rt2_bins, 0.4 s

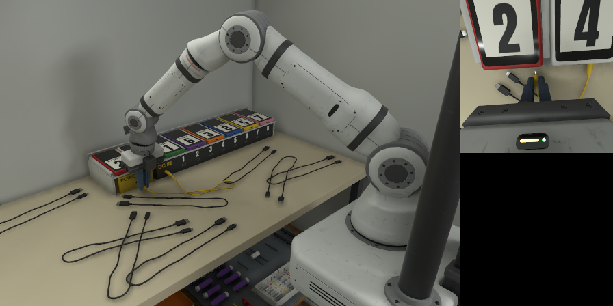R 671 262 29, 16 0 -99, 5 -100 1, 9. Base. Camera -250 708 600, 69 -58 -43, -65 -76 0

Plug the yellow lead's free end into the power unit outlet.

0 132 128 127 128 128 125 255 128 128 128
